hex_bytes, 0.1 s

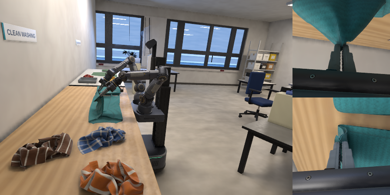R -472 440 1701, -53 84 -11, 82 55 17, 3. L -327 356 1231, -70 64 -31, 40 0 -91, 3. Base. Camera 1318, 2 28 96, 100 -7 0

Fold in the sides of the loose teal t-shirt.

79E7F980D800800800F1C7E7859818800800800FFF7F379A801
